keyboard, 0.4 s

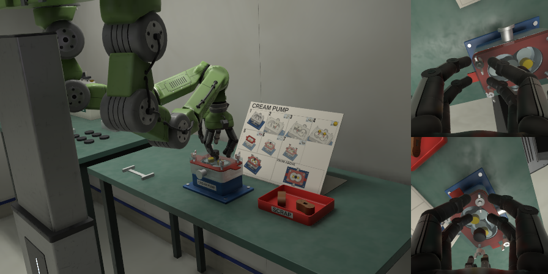R 21 447 1293, 0 100 0, -97 0 -25, 24, tips 18 -20 146, 18 20 146, -18 20 146, -18 -20 147. L -17 447 1455, 0 100 0, 40 0 -92, 24, tips 19 20 146, 18 -20 147, -18 -20 147, -18 20 147. Base. Camera 1465, -2 29 96, 100 7 0

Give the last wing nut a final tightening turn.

R> f13 s1 q2
